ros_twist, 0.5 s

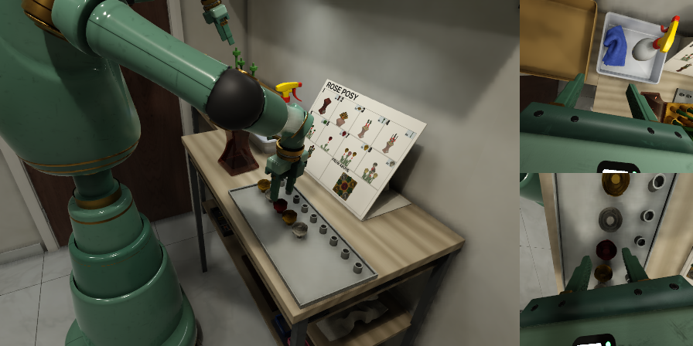R 426 -322 876, -4 10 -99, 97 22 -1, 51. L 566 261 1162, 38 -4 -93, -12 -99 0, 70. Base. Camera -7 -906 1393, 45 72 -53, 85 -52 1

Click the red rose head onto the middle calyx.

right_twist: {linear: {x: -0.001, y: 0.003, z: -0.064}, angular: {x: 0.00, y: 0.00, z: 0.00}}
right_gripper: {position: 0.051}
left_twist: {linear: {x: 0.000, y: 0.000, z: 0.000}, angular: {x: 0.00, y: 0.00, z: 0.00}}
left_gripper: {position: 0.070}
cmd_vel: {linear: {x: 0.000, y: 0.000}, angular: {z: 0.000}}
